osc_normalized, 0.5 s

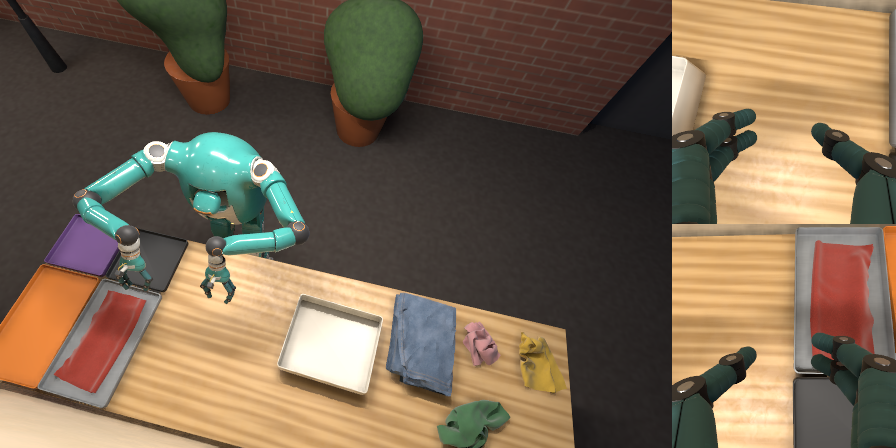R 558 -139 1091, 50 -1 -87, -1 -100 0, 53, tips 0 -35 146, 12 34 147, -12 34 147. L 539 179 1092, 50 0 -87, 0 -100 0, 52, tips 0 35 145, 12 -35 147, -12 -34 146. Base. Camera 906 626 2483, -48 -4 -87, -17 98 5

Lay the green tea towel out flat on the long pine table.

[0.000, 0.000, 0.000, 0.000, 0.000, 0.000, 0.16, 0.000, 0.000, 0.000, 0.000, 0.000, 0.000, 0.000, 0.000, 0.000, 0.000, 0.000, 0.000, 0.000, 0.000, 0.000, 0.17, 0.000, 0.000, 0.000, 0.000, 0.000, 0.000, 0.000, 0.000, 0.000, 0.017, 0.392, -0.055]
